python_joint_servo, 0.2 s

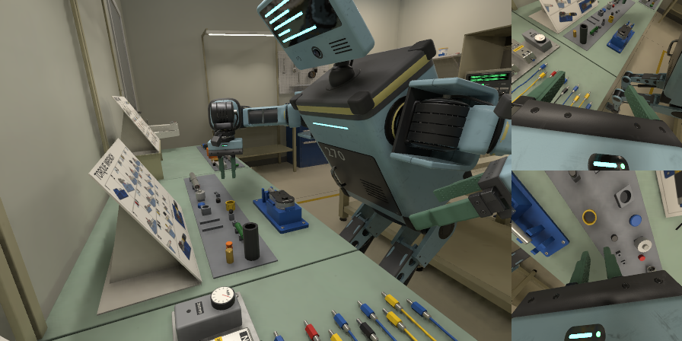R joints 118 45 -79 119 -89 99 2, 447 -188 106, 0 -1 -100, 95 -32 0, 26. L joints 135 127 -89 128 140 -78 -64, 274 406 195, 34 -75 -57, -91 -41 0, 110. Torso joints 332. Base. Camera 631 651 368, -31 -91 -28, -94 34 -6
right.servo_j([2.058, 0.791, -1.375, 2.073, -1.548, 1.731, 0.032])
right.gripper.move(0.026)
left.servo_j([2.349, 2.214, -1.549, 2.232, 2.445, -1.362, -1.122])
left.gripper.move(0.110)
torso.move(0.332)
base.move(0.000, 0.000, 0.000)

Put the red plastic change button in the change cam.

right.servo_j([2.041, 0.856, -1.370, 2.008, -1.571, 1.726, -0.224])
